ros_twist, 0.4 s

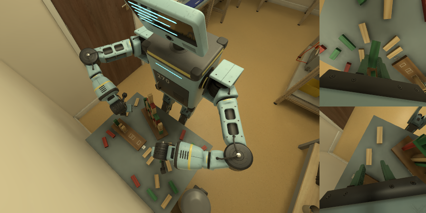R 332 -191 114, -30 -28 -91, -67 74 -1, 44. L 403 201 122, -12 -8 -99, 52 -86 1, 24. Base. Camera 534 324 1009, -36 -34 -87, -65 76 -3

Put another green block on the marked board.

right_twist: {linear: {x: -0.086, y: -0.080, z: -0.004}, angular: {x: 0.20, y: -0.29, z: -0.76}}
right_gripper: {position: 0.044}
left_twist: {linear: {x: 0.033, y: -0.313, z: 0.012}, angular: {x: -0.78, y: 0.72, z: 1.18}}
left_gripper: {position: 0.015}
cmd_vel: {linear: {x: 0.000, y: 0.000}, angular: {z: 0.000}}
